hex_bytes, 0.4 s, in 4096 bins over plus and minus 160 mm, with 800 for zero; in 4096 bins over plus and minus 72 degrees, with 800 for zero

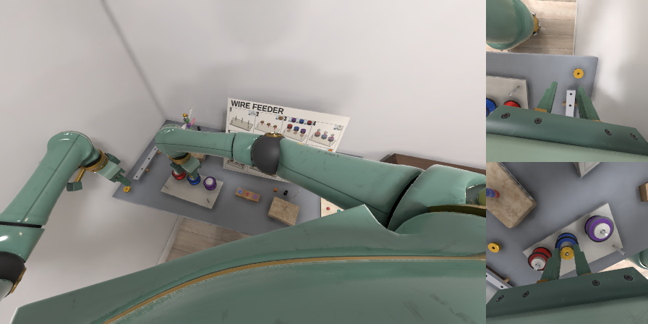R -202 567 300, 1 100 0, 81 -1 -58, 25. L -451 549 262, 0 100 0, -91 0 42, 38. Base. Head -15 58. Camera 640, 0 85 53, 100 0 0

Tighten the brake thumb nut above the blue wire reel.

8008008008018058BDFF6800800800800800800A7F800800800800800
